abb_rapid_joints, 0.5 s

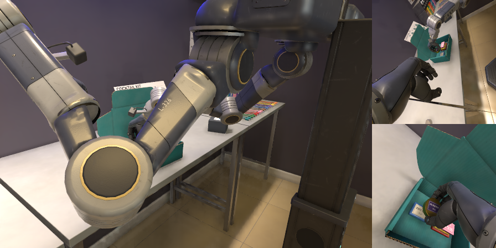R joints -3 47 -59 71 7 -78 59, 559 58 983, 2 0 -100, 100 0 2, 47, tips 15 14 125, 21 75 125, 4 76 125, -12 69 122, -28 71 109. L joints 93 66 -55 98 -74 103 128, 349 387 1191, 5 -8 -100, -53 84 -9, 29, tips 15 -25 124, 21 -69 126, 4 -69 125, -12 -70 121, -27 -72 109. Torso joints 721. Base. Camera -174 609 1368, 62 -72 -31, -75 -66 4
T_ROB_R: MoveAbsJ [-3.1,47.3,-58.7,71.4,7.2,-77.9,59.1], vmax, fine, tool0;
T_ROB_R: g_MoveTo 46.7;
T_ROB_R: Set_thumb [15.1,13.7,124.5];
T_ROB_R: Set_index [20.9,74.7,125.4];
T_ROB_R: Set_middle [3.6,76.1,125.5];
T_ROB_R: Set_ring [-12.3,68.7,122.1];
T_ROB_R: Set_little [-27.6,70.8,109.1];
T_ROB_L: MoveAbsJ [93.3,66.3,-55.2,97.8,-73.8,102.8,128.3], vmax, fine, tool0;
T_ROB_L: g_MoveTo 29.4;
T_ROB_L: Set_thumb [14.9,-24.7,124.1];
T_ROB_L: Set_index [21.0,-69.3,125.7];
T_ROB_L: Set_middle [4.3,-68.9,125.2];
T_ROB_L: Set_ring [-12.2,-69.7,121.5];
T_ROB_L: Set_little [-27.3,-72.2,109.0];
Set_torso [720.8];
Set_base [0.0,0.0,0.0];

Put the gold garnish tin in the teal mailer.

T_ROB_R: MoveAbsJ [-3.7,44.5,-61.1,65.3,4.9,-70.4,62.0], vmax, fine, tool0;
T_ROB_R: g_MoveTo 31.9;
T_ROB_R: Set_thumb [16.0,30.9,122.2];
T_ROB_R: Set_index [21.1,63.2,123.3];
T_ROB_R: Set_middle [3.9,69.8,124.2];
T_ROB_R: Set_ring [-12.3,68.5,122.1];
T_ROB_R: Set_little [-27.6,70.7,109.1];
T_ROB_L: MoveAbsJ [93.3,66.2,-55.2,97.7,-73.9,102.8,128.3], vmax, fine, tool0;
T_ROB_L: g_MoveTo 29.7;
T_ROB_L: Set_thumb [15.0,-24.4,124.2];
T_ROB_L: Set_index [21.0,-69.4,125.7];
T_ROB_L: Set_middle [4.2,-69.0,125.2];
T_ROB_L: Set_little [-27.5,-72.8,109.0];
Set_base [0.1,-0.1,0.0];
